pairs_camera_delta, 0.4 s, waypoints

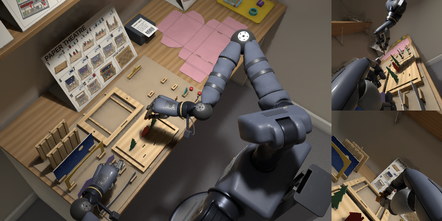R -63 20 1379, -56 28 78, -79 -46 -40, 0, tips 15 39 124, 16 54 126, 7 45 65, -10 42 57, -22 41 52. L -177 233 1305, 18 4 98, -40 92 4, 18, tips 17 -24 106, 17 -70 108, 6 -43 74, -10 -40 66, -22 -39 60. Base. Camera 2194, 7 -52 -85

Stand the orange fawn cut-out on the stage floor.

R: position x=+18 y=+44 z=+58 rotation rx=+0.6 ry=+19.1 rz=+15.7 thumb thumb_x=+2 thumb_y=+7 thumb_z=-2 index index_x=+2 index_y=-7 index_z=-2 middle middle_x=+0 middle_y=+0 middle_z=+0 ring ring_x=+0 ring_y=+0 ring_z=+0 little little_x=+0 little_y=+0 little_z=+0 | L: position x=+0 y=+0 z=+0 grip=-1 thumb thumb_x=+0 thumb_y=+0 thumb_z=+0 index index_x=+0 index_y=+0 index_z=+0 middle middle_x=-1 middle_y=+0 middle_z=+0 ring ring_x=+0 ring_y=+0 ring_z=-1 little little_x=+0 little_y=+0 little_z=-1 | base forward=+0 left=+0 turn_left=+0.0
